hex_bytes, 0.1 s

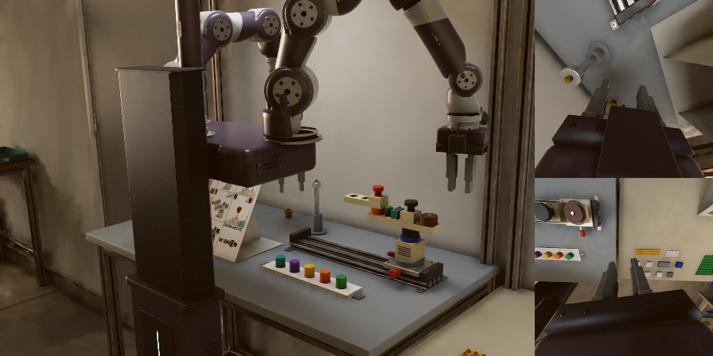R 395 341 1244, 0 100 0, 85 0 -53, 25. L 56 480 1792, 0 100 -1, -99 0 -13, 51. Base. Camera 623, -1 24 97, 100 3 0

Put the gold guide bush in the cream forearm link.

800800800800800800BB66D77CC85C7F37E86E4685800800800
